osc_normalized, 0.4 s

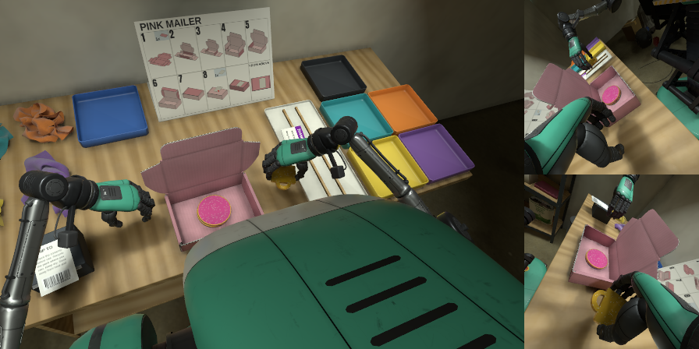R 417 -207 911, 0 0 -100, 36 93 0, 61, tips 15 10 124, 21 87 125, 4 86 126, -12 86 121, -27 82 109. L 398 195 927, 1 0 -100, -3 100 0, 41, tips 15 -19 124, 21 -75 125, 4 -75 125, -13 -76 122, -27 -78 109. Base. Camera 39 103 1654, 45 -29 -84, -35 -93 13

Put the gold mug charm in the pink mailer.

[-0.055, 0.439, -0.018, 0.005, -0.005, 0.304, 0.03, 0.000, 0.000, 0.000, 0.000, 0.000, 0.000, 0.000, 0.000, 0.000, 0.000, 0.000, 0.000, 0.000, 0.000, 0.000, 0.000, 0.000, 0.000, 0.000, 0.000, 0.000, 0.13, 0.000, 0.000, 0.000, 0.000, 0.000, 0.000, 0.000, 0.000, 0.000, 0.000, 0.000, 0.000, 0.000, 0.000, 0.000, 0.000, 0.000, 0.000]
